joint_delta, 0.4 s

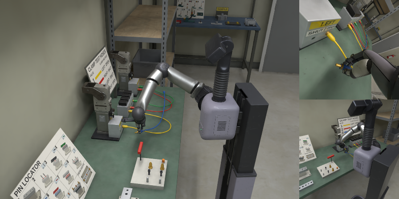R joints 120 29 41 107 99 89 -15, 440 -181 909, 0 0 -100, -21 -98 0, 9, tips 9 29 104, 21 47 106, 4 54 108, -8 37 46. Torso joints 769. Base. Camera 462 1238 1893, -5 -88 -48, -100 5 1

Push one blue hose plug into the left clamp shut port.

R500500500499500500499491t505522491i497489496m501483492r500500500 B499500500
